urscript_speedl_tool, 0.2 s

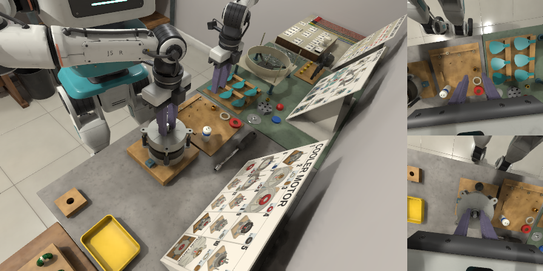R -38 510 444, 0 100 0, 59 0 81, 27. L 128 534 687, 0 100 0, 65 0 76, 40. Base. Camera 654, 10 76 64, 99 -13 0

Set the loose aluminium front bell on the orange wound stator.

speedl(in_tool([-0.002, 0.000, 0.025, 0.00, 0.00, 0.00]), a=5) # right
rq_move(254) # right
speedl(in_tool([0.000, 0.000, 0.000, 0.00, 0.00, 0.00]), a=5) # left
rq_move(176) # left
set_base([0.000, 0.000, 0.00])
